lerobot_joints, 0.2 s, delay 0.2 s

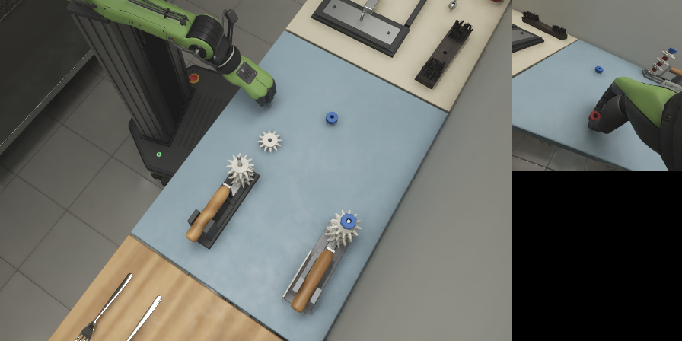R joints -25 1 101 -37 23, 340 -154 17, 7 21 -98, 96 -30 1, 7, tips 15 31 125, 15 63 126, 6 44 74, -10 40 66. Torso joints 936. Base. Camera 515 -679 916, -13 34 -93, 95 32 -1
{"j1.pos": -25.0, "j2.pos": 1.5, "j3.pos": 101.5, "j4.pos": -37.4, "j5.pos": 22.5, "grip.pos": 8, "thumb_x.pos": 14.9, "thumb_y.pos": 31.0, "thumb_z.pos": 125.1, "index_x.pos": 15.2, "index_y.pos": 63.1, "index_z.pos": 126.2, "middle_x.pos": 6.0, "middle_y.pos": 43.6, "middle_z.pos": 74.0, "ring_x.pos": -9.9, "ring_y.pos": 40.1, "ring_z.pos": 66.2, "t1.pos": 936.1, "forward.pos": 0.0, "left.pos": 0.0, "turn_left.pos": 0.0}

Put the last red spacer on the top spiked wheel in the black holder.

{"j1.pos": -25.3, "j2.pos": 1.6, "j3.pos": 102.8, "j4.pos": -38.5, "j5.pos": 22.7, "grip.pos": 0, "thumb_x.pos": 15.9, "thumb_y.pos": 40.4, "thumb_z.pos": 122.3, "index_x.pos": 16.4, "index_y.pos": 54.9, "index_z.pos": 123.2, "middle_x.pos": 6.0, "middle_y.pos": 43.8, "middle_z.pos": 68.8, "ring_x.pos": -9.9, "ring_y.pos": 40.2, "ring_z.pos": 60.9, "t1.pos": 936.0, "forward.pos": 0.0, "left.pos": 0.0, "turn_left.pos": 0.0}
